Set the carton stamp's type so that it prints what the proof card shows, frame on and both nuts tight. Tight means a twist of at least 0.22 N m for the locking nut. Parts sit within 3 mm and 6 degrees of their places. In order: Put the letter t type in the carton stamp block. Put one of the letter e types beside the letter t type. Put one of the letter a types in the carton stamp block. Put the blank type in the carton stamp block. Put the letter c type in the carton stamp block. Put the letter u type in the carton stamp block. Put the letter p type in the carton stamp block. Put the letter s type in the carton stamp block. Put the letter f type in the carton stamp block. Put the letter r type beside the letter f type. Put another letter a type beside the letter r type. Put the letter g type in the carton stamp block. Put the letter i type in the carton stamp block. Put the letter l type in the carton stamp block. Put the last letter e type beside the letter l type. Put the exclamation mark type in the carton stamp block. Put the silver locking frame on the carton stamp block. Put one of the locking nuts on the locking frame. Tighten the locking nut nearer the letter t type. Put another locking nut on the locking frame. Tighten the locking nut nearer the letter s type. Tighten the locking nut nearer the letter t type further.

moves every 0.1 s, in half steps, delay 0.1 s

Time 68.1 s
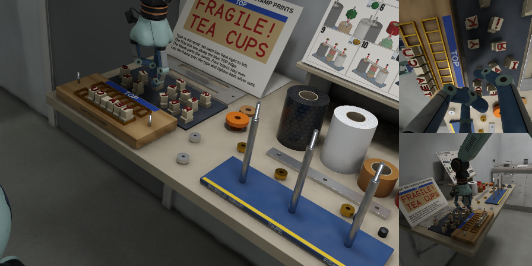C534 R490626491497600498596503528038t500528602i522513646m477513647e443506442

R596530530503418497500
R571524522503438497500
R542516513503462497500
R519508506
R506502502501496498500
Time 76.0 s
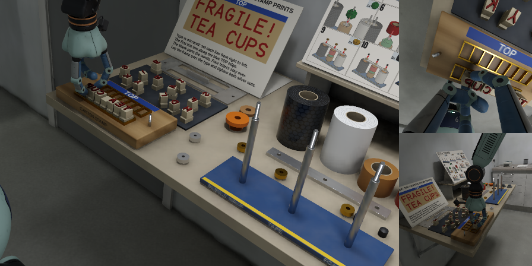C534 R452631484503600506568503427028t500528602i517510646m484509648e428498435

hold
Ri505503500m495503500
Ri507504499m492505500
Rm493504499
Ri507504499m493504500
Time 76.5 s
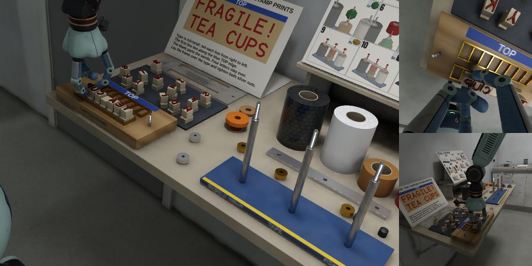C534 R452631484503600506568503427034t500528602i521512645m480511648e428498435

Ri502502501m498501500
Ri500500501
Rm501500499
Ri499499501
Rm501500499
hold
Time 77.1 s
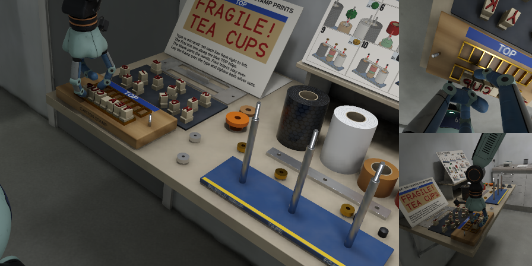C534 R452632484503600506568503427039t500528602i523513646m477513647e428498435

hold
R500494500
R500484500
R500474500
R502466501500498500500
R512466502500492500500
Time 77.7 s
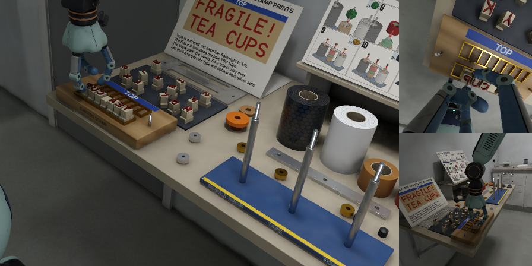C534 R452628484503600506568503427038t500528602i523513647m477513647e427497433

R530468505498482499500
R557478511496464499500
R585490518497448497500
R607498520497432497500
R623502521495418496500
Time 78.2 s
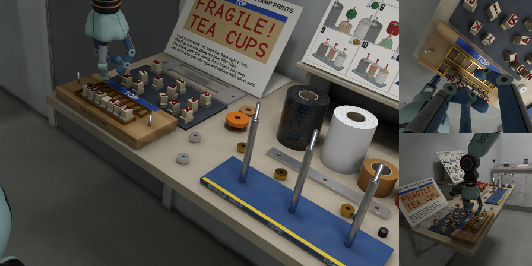C534 R467622487502600505588501452038t500528602i523513647m477513647e429497432

R627508522495410496500
R631516524495406496500
R631524524497404497500
R626530524497404497500
R613532520497412497500
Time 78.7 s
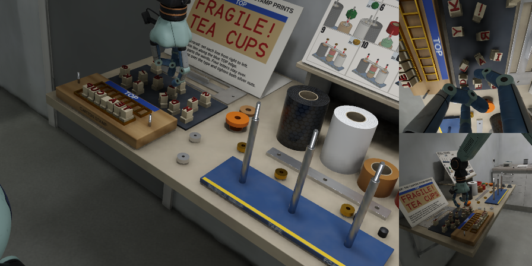C534 R501625492500600502594500534038t500528602i523513647m477513647e447509443

R595532517499426497500
R567526512499446497500
R541518509499468497500
R517508505501484498500
R504502501
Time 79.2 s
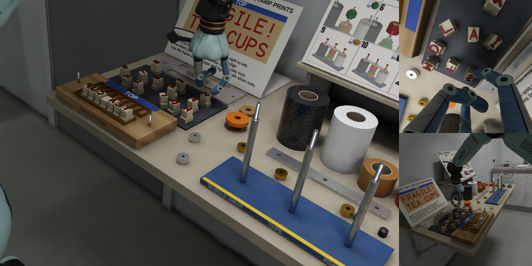C534 R521632495499600499565501576038t500528602i523513647m477513647e462524450

hold
hold
R500504500
R500510500500498500500
R500514500
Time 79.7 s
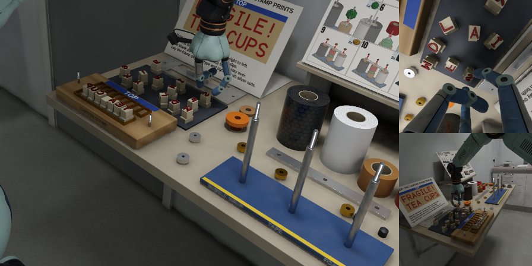C534 R521633495500600500564500577039t500528602i523513647m477513647e462525450

R500518500
R500518500
R500518500
R500514500
R500508500
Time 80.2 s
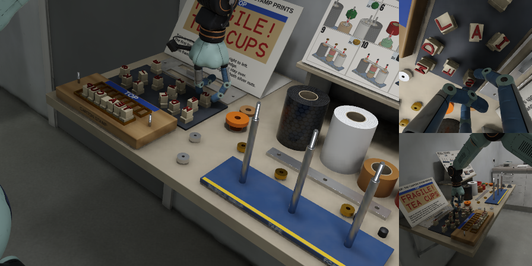C534 R521637495499600500563501577038t500528602i523513647m477513647e463527451

hold
hold
Ri492495500m508495500
R500500500
Rm507496500
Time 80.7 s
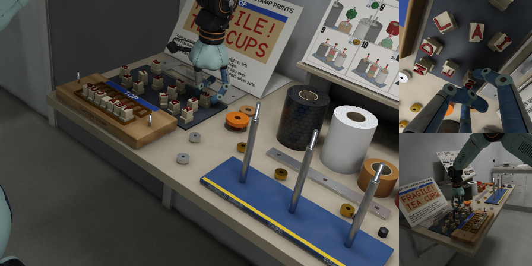C534 R521638495500600500563500577034t500528602i521512647m480512647e464527451

Ri496498500
Ri496499499m504498499
Ri494499499m505498499
Ri492498498m507498498
Ri491498497m508498497
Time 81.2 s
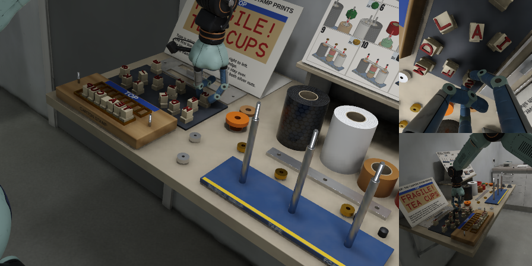C534 R521638495500600500563500577028t500528602i517509647m484509647e464527451

Ri490499496m509498496
Ri489499495m510498495
hold
hold
R500494500
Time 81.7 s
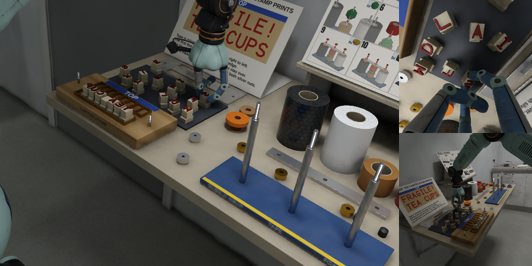C534 R521638495500600500563500577027t500528602i515508647m484508647e464527451

R498484499
R496470499498498499500
R490460499498494499500
R470454497496482499500
R443454495494468500500
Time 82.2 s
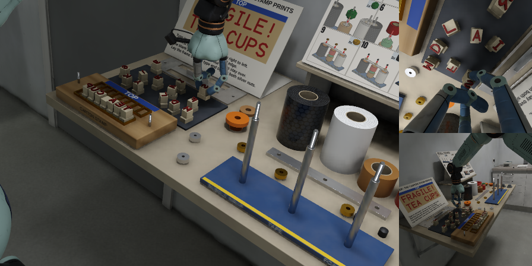C534 R519631495500600499561501580027t500528602i515508647m484508647e462524450

R411456491491452501500
R384462489489436501500
R371476485487426502500
R364486485484420505500
R364494485482420509500
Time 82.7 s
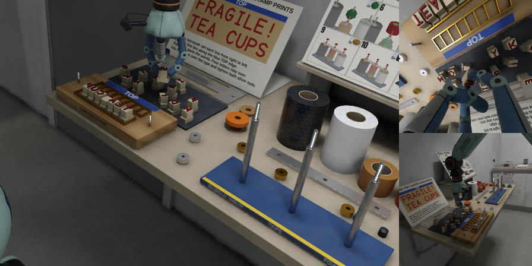C534 R491621492503599490510509599026t500528602i515508647m484508647e445510446

R364500487482416511500
R368500486482416511500
R374500486483418514500
R399500488487434515500
R427502492490452512500
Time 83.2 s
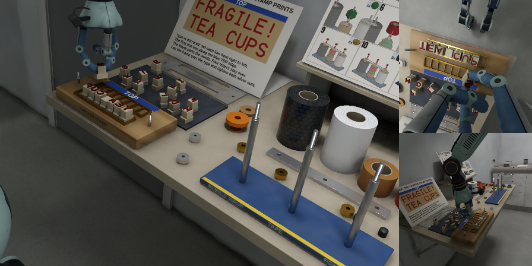C534 R457621489505597478439521576027t500528602i515508647m484508647e430502443

R457508497493470508500
R482516499496486505500
R494522500
R498524499
R500520500
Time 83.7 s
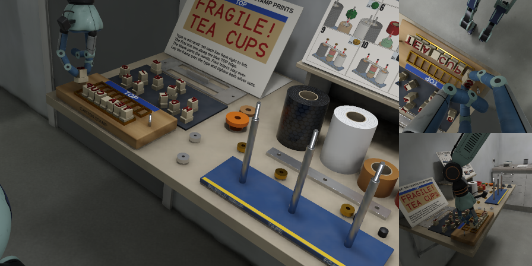C534 R449624488505597475424520562027t500528602i515508647m484508647e427502445

R500514500
hold
hold
hold
hold
R503504499499498497500
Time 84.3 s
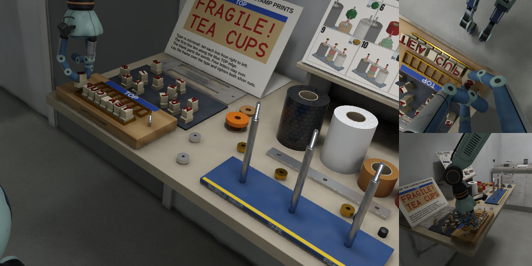C534 R449627488505597475425520562027t500528602i515508647m484508647e428503447

R503508497497498497500
R503510497
R503508497498500499500
R503506499
R500504500
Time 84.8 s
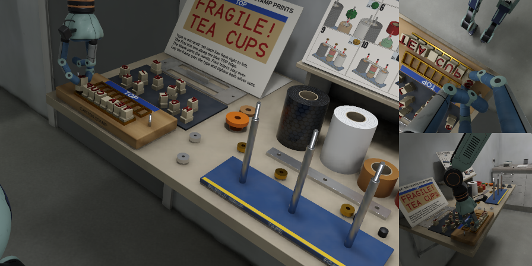C534 R450629487506596473424522561026t500528602i515508647m484508647e428504448

R497504501
R497502501
R499500504
R499500504
R501502504
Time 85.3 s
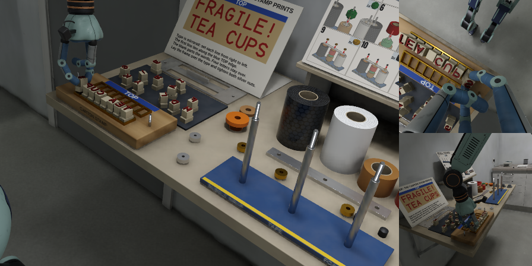C534 R449629488507596473424522561027t500528602i515508647m484508646e428505449

hold
R502502501504500499500
R503502499510500501500
R504504495518500503500
R503506490524500505500i499502500m502502500
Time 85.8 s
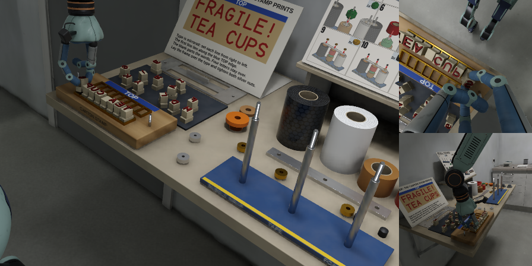C534 R449630488506597478424519562026t500528602i516508646m484508646e428504448

R504506489527500508500i498503501m503503501
R505506489527500513500i498504501m504503501
R507506490527500513500i495503500m506502500
R504504493517500507500i493501498m507500498
Ri491499497m507498497
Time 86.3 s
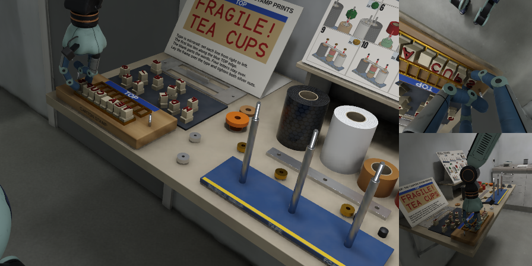C534 R450632486497600502424497564029t500528602i517511648m484511648e429500439

R500502500
hold
Ri506504500m494504500
Ri508505500m492505500
Ri507504499
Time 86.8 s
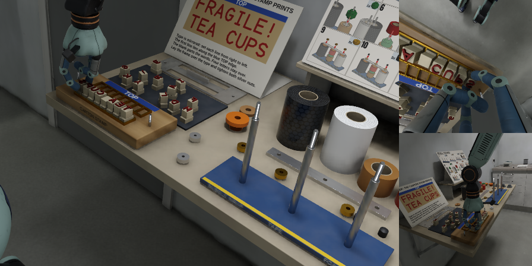C534 R450632486497600502423496564031t500528602i518512648m483511648e429499438

Ri506503500m494503500
Ri501500499m498500499
Ri500499500m500499499
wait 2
Ri499499500m500499500
hold
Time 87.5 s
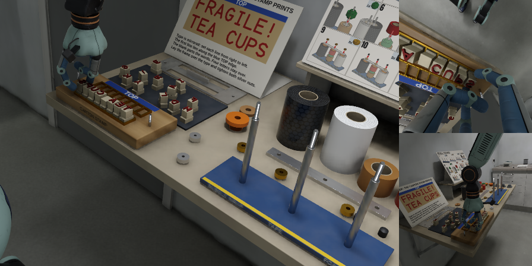C534 R450632486497600502423496564039t500528602i524514647m477514647e429499438

hold
hold
R500492500
R500484500
R500478500
R500474500
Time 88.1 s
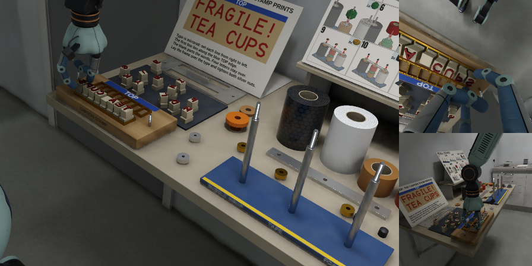C534 R450630486497600502424496564038t500528602i523514647m477513647e429499437

R502476501
R510480501
R535490502500504500500
R562498502500506500500
R593500504498508499500
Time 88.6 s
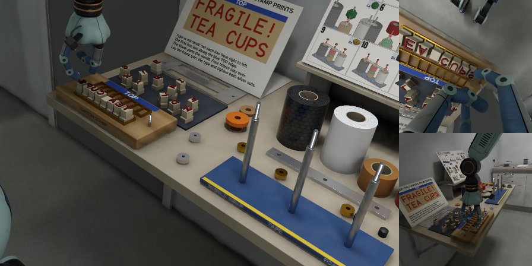C534 R454625486497600502424496565038t500528602i523514647m477513647e428497434

R618500505498510499500
R630502507499508497500
R634504506499504496500
R634510506497502495500
R632518505
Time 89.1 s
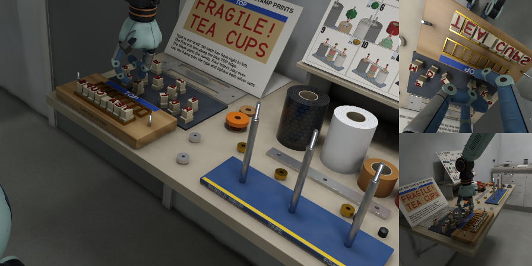C534 R484625487497600501429497570038t500528602i523513647m477513647e441504440

R624526505499498496500
R608528504499496496500
R577522503
R545514503
R520508502
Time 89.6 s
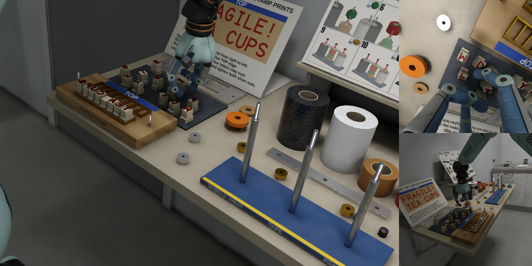C534 R514631487499600500428499569038t500528602i523513647m477513647e458517445

hold
hold
hold
hold
R498504499498498499500
R498510499
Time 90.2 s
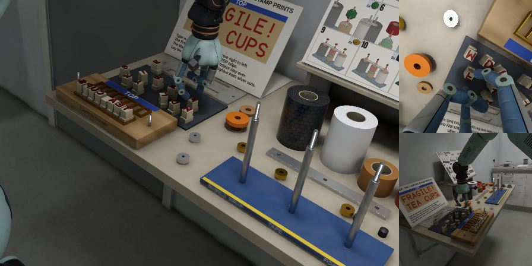C534 R516632487500600500428500569038t500528602i523513647m477513647e459519446

R500514500498500499500
R500514500
R500514500
R500514500
R500510500
